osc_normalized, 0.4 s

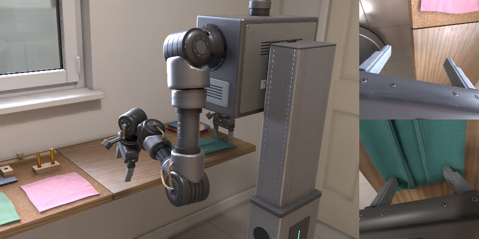R 518 -382 23, 0 0 -100, 100 -6 0, 92. L 375 279 111, 37 -4 -93, 89 -25 37, 107. Base. Camera -706 937 697, 73 -61 -31, -64 -77 3

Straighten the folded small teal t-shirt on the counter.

[0.006, 0.002, 0.065, 0.003, -0.002, -0.204, -0.51, 0.000, 0.000, 0.000, 0.000, 0.000, 0.000, -0.95, 0.000, 0.000, 0.000]
